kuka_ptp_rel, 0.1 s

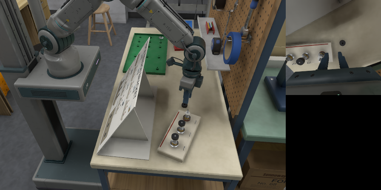R joints 23 43 12 89 -11 49 15, 613 -143 915, 0 0 -100, 37 93 0, 28. Torso joints 541. Base. Camera 504 -848 1546, -8 74 -66, 100 9 -1

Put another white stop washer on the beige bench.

PTP_REL {A1 1.13, A2 0.34, A3 -0.07, A4 -1.27, A5 0.13, A6 0.90, A7 -1.45}
